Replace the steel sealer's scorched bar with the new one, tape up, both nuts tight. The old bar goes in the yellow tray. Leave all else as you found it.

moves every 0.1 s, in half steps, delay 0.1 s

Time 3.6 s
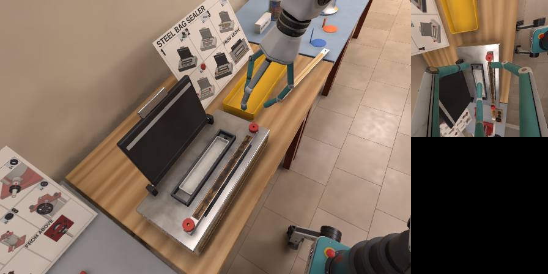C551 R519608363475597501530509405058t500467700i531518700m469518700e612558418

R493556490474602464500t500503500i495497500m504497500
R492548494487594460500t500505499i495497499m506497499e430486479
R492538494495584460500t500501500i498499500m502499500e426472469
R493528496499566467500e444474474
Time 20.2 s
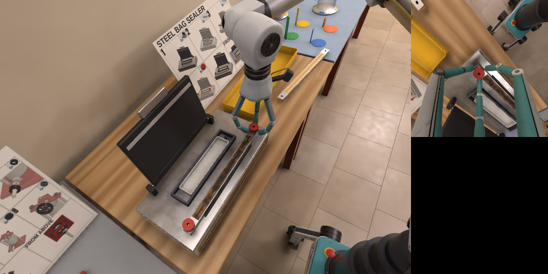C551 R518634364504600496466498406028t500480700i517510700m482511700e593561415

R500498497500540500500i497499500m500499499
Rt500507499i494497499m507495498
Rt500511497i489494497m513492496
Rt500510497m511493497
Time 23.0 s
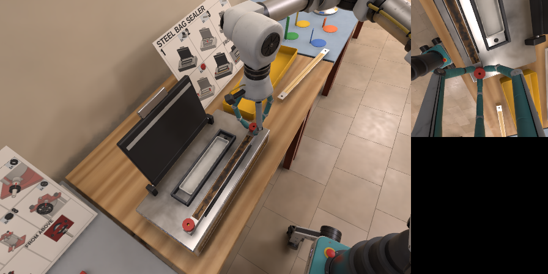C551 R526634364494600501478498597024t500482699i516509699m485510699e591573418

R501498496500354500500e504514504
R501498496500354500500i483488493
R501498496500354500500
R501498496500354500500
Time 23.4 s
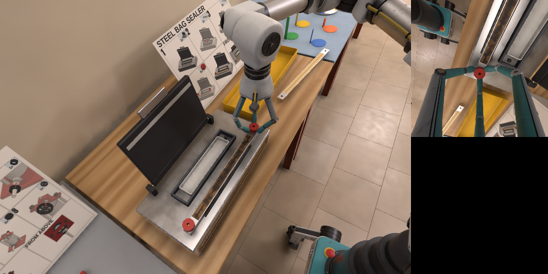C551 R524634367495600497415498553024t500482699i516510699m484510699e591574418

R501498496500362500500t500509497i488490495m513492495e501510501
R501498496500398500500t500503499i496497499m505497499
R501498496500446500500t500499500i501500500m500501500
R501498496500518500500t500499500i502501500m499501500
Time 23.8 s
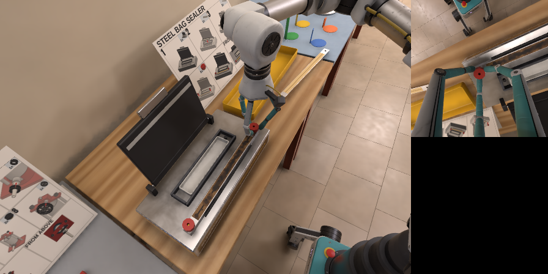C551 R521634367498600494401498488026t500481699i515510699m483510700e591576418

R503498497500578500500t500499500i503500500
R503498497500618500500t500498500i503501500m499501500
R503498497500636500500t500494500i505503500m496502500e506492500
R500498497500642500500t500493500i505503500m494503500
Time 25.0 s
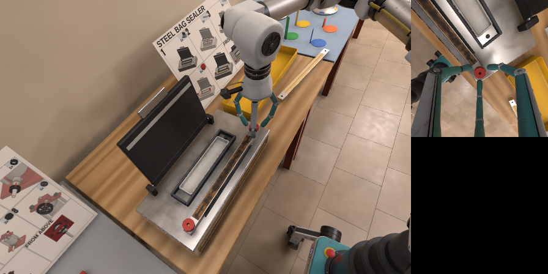C551 R526634362495600503524498597043t500472699i524514700m476514700e591572417

R500498497500644500500e506486500
R500498497500644500500
R500498497500646500500
R501498496500646500500
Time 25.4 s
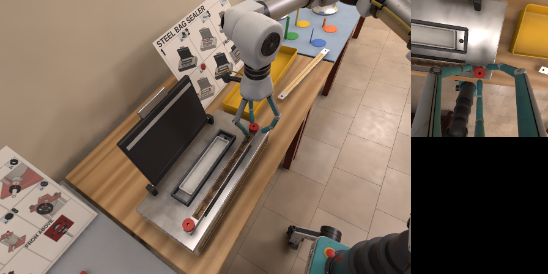C551 R524634359499600505586498552043t500472699i524514700m476514700e592569417

R501498496501646499500e506486500
R501498496501646499500
R500496497501644499500
R500498497500644500500e506486497
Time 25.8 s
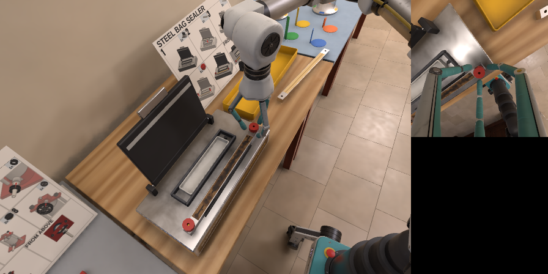C551 R521634359504600504597498475043t500472699i524514700m476514700e592567417

R501498499500644500500
R501498499500646500500
R500496497500646500500e509480497
R500498497500646500500
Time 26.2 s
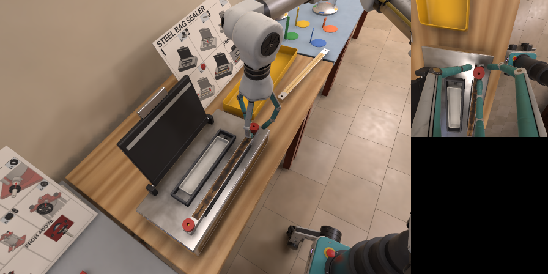C551 R518634361506600500551497414043t500472699i524514700m476514700e593564416

R500498497500646500500t500503500i497498500m503498500
R501498496500646500500t500508500i492496500m507495500
R500498497500638500500t500502499i497499499m502498499
R500498497501602499500t500506498i491495497m508495497
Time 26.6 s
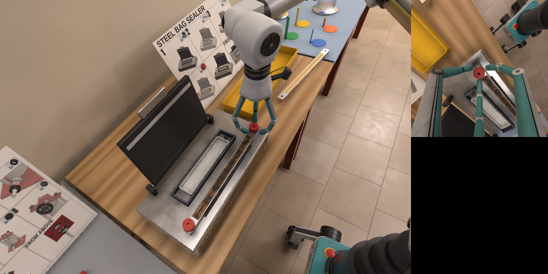C551 R518634364504600496475497403032t500478699i519511700m480511700e593561415

Rt500504500i496498500m503498500e504490499
R500498497500524500500t500502501i497498501m502499501
Rt500499500i499500500m501499500
Rt500504498i492496497m508495497
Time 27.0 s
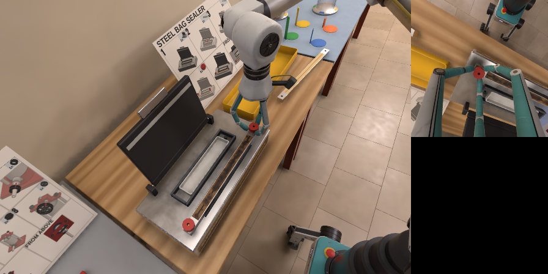C551 R518634365503600495444498417028t500479699i516509700m482511700e593560415

Rt500510496i486492494m514491494
R501498499500476500500t500511497i485492494m515491494
R503498497500434500500
R503498497500394500500m514491495e500512503
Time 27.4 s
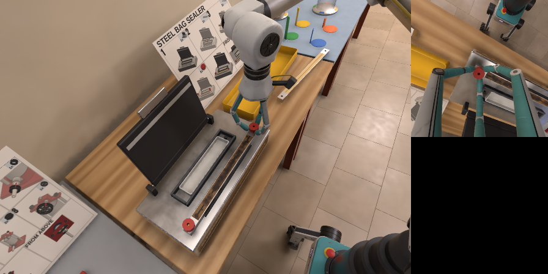C551 R518634365503600495448498415024t500481698i515508698m484510698e593560415

R500496497500370500500t500507498i489493496m512493496
R500496497500360500500
R500498497501356501500
R500498497501354501500
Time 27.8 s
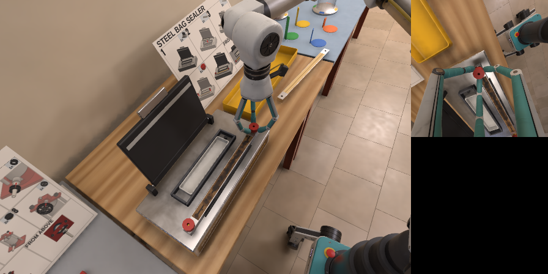C551 R518634362506600498513497401025t500480698i514508698m483510698e593562415

R500498497501354501500e501522507
R499496496500354500500t500510497i486491495m515492495
R499496496500356500500
R500496494500356500500m514492495e501514504
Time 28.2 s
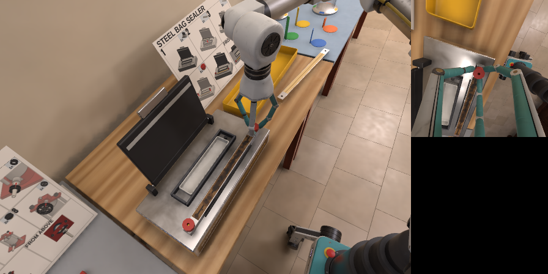C551 R519634360505600503579498439024t500481698i515508698m484510698e592565416

R500498494500356500500
R500498494500354500500
R502498493500354500500
R502496493500354500500
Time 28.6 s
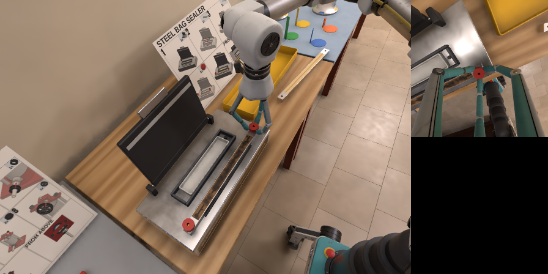C551 R522634359502600505599498512024t500481698i515508699m485510698e592567417

R502496493500354500500e501516504
R502496493500354500500
R502498493500354500500
R502498493500354500500e507518507
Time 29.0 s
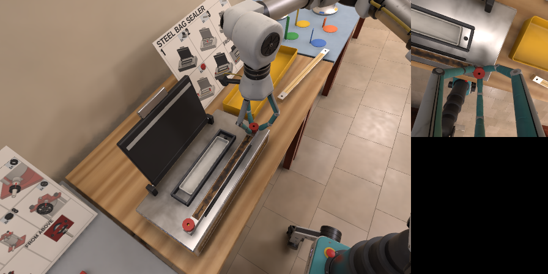C551 R525634361497600505561498579024t500481698i516508699m485510698e591570417

R503498494500354500500
R504498493500354500500i484492494m513490495
R504498493499354499500e503512503
R504498493499354499500
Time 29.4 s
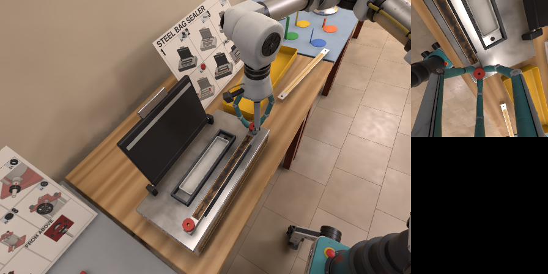C551 R526634364494600502487497599024t500481698i515509699m484510698e591572417

R503498494499356499500
R504498496500356500500
R504498496500354500500t500508498i486489494
R504498496500354500500e503514503
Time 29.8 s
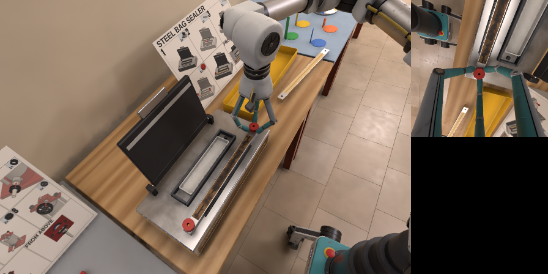C551 R524634366495600497421498561024t500482698i514510698m483510699e591574418

R504498496501354499500
R504498496501378499500t500504499i493495498m508495498
R504498499501418499500t500501500i500501500m500501500
R504498499500482500500t500499500i501501500m499501500
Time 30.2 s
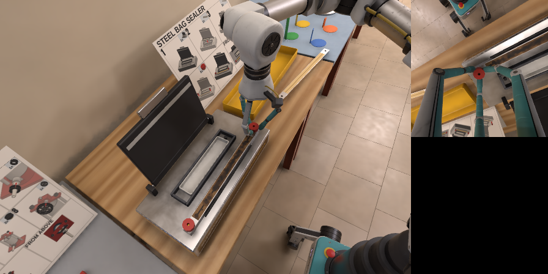C551 R521634367498600495400498492025t500481698i514509699m483510699e590576418

R501500499500550500500t500498500i502501500m499501500e507494502
R501500499500602500500t500497500i502500500m499500500
R500498497500632500500t500497500i502501500m498500500
R500498497500642500500i502502500m497501500
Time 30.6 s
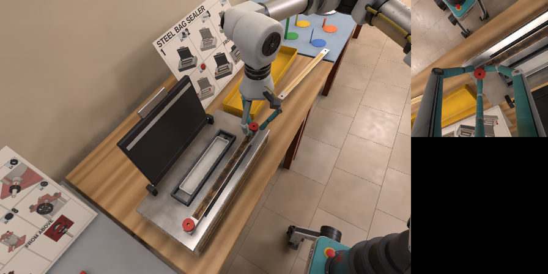C551 R523634367497600495401498515030t500478698i518511699m481512699e591576418

R500496497500646500500e506488500
R500496497500646500500t500498500i504502500m498501500
R501496496500646500500t500497501i504501500m498501500
R503498497500646500500t500497501
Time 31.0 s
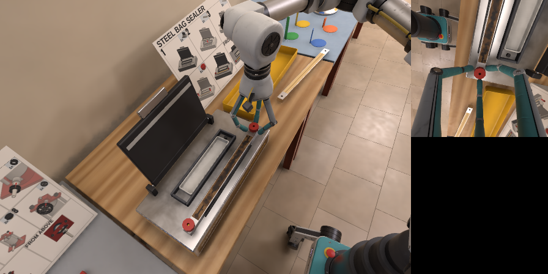C551 R525634365495600499441498581037t500476698i521513699m478513699e591574418

R501498499500646500500t500498501e510488502
R501498499500648500500m499500500
R500498497500648500500t500499500
R501498496500648500500t500499500i501500500
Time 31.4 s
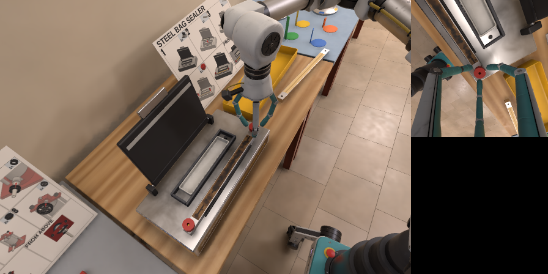C551 R526634362495600503516498599041t500474699i523513699m477514699e592572418

R500498497500646500500e504486499
R500498497501646501500
R500496497501646501500
R501498496500646500500
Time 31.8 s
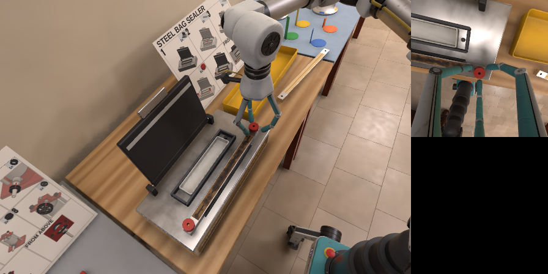C551 R524634360499600505582498558042t500473699i524513699m477513699e592570417

R501498496500646500500e504486496
R501498496500648500500
R500498497501648499500
R500498497500648500500e506484497
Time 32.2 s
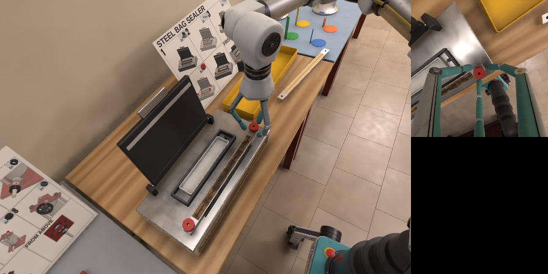C551 R521634359503600505598498482042t500473699i524513699m477513699e592567417

R500498497500646500500
R500498497500646500500t500505500i496498500m504498500
R501496496500646500500t500510500i491495500m509495500e506484497
R500498497500624500500t500503499i496498499m504498499
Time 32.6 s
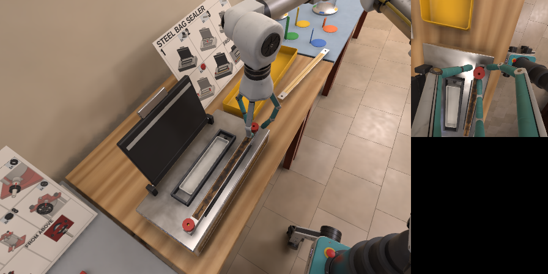C551 R518634361505600501556498417037t500476699i522512699m479512699e593565416

R501498499500582500500t500507498i490495497m510494497
Rt500511496i487493495m513492495
Rt500510497
hold
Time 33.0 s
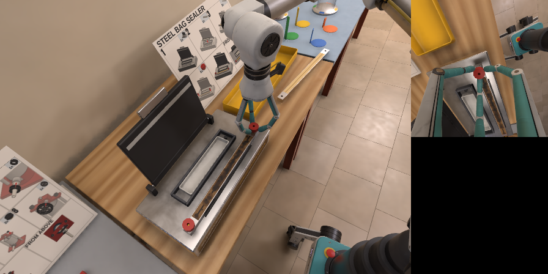C551 R517634363505600499514498401025t500481698i516509698m484510698e593563416

Rt500509498m512492496
R501496496500492500500i488493496m512491496
R501496496500456500500t500510497i487492496m513490495
R501498496500412500500
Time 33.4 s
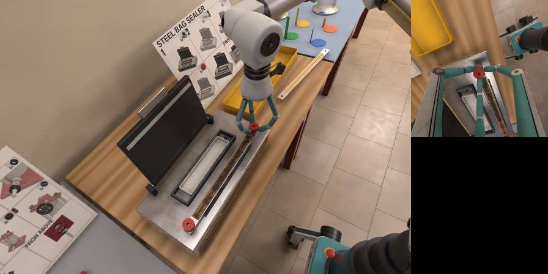C551 R517634362505600499516498401025t500481698i515509698m484510698e593563416

R500498497500378500500t500511497m514492495e503514506
R500498497500362500500m515493495
R500498497500356500500
R500498497500354500500
